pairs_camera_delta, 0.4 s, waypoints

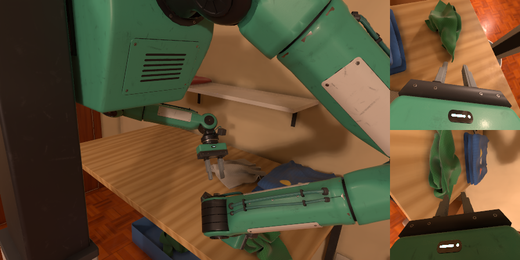R 165 264 709, 55 38 74, 42 -90 14, 30. L 80 171 972, 15 94 -31, -95 5 -31, 36. Base. Camera 584, 4 -95 -32

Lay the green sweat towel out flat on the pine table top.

R: position x=+33 y=+51 z=+48 grip=-7 | L: position x=+14 y=+76 z=-11 rotation rx=+0.5 ry=-0.4 rz=-0.2 grip=-2 | base forward=+0 left=+0 turn_left=+0.0
